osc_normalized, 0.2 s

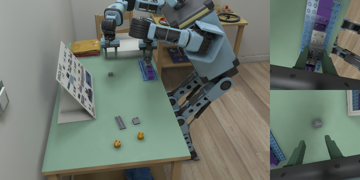R 540 -18 126, 0 0 -100, 100 2 0, 49. L 308 -29 89, 1 0 -100, -100 -2 -1, 30. Base. Camera 559 1457 893, -9 -81 -57, -99 12 -1

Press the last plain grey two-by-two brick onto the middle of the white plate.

[0.000, 0.000, 0.000, 0.000, 0.000, 0.000, 0.11, 0.002, -0.006, -0.038, 0.000, 0.000, 0.000, 1.00, 0.000, 0.000, 0.000]
